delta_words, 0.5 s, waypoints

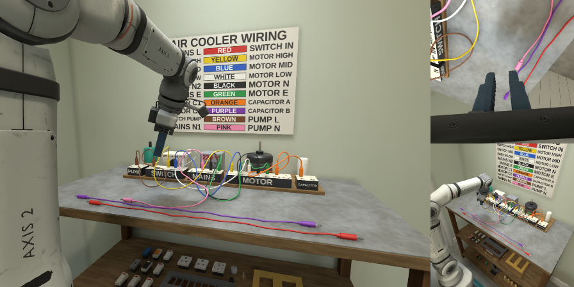R -157 99 589, -32 92 23, 12 28 -95, 17. Camera 248, 0 14 99, 100 0 0

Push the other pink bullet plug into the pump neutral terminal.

R left 33 down 42 near 24 tipnear 10 cw 15 tipleft 18
